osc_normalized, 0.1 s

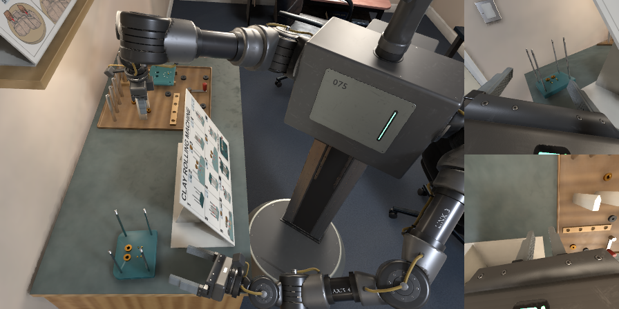R 278 -622 176, 0 0 -100, -72 -70 -1, 28. L 600 -182 121, 29 -96 0, -83 -25 -50, 110. Base. Camera 808 41 920, -56 -31 -77, -56 83 7

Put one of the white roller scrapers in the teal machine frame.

[-0.082, -0.096, -0.004, -0.001, -0.006, -0.047, 0.48, 0.000, 0.000, 0.000, 0.000, 0.000, 0.000, -1.00, 0.000, 0.000, 0.000]
